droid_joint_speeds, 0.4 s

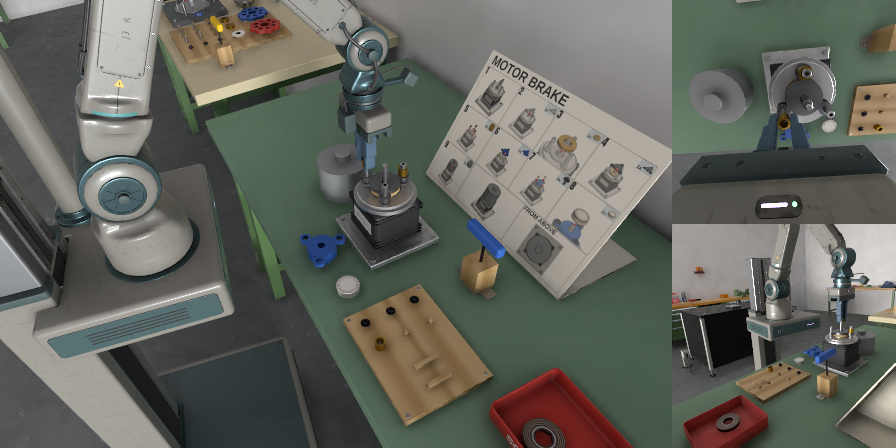R joints -9 19 -5 120 2 41 -6, 473 39 178, -1 0 -100, 16 -99 0, 17. Torso joints 544. Base. Camera 247 -672 737, 15 70 -70, 95 -29 -8

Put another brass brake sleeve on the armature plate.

[0.00, 0.05, 0.00, 0.02, 0.01, -0.07, -0.01, 1.00, 0.000, 0.000, 0.000, 0.000]
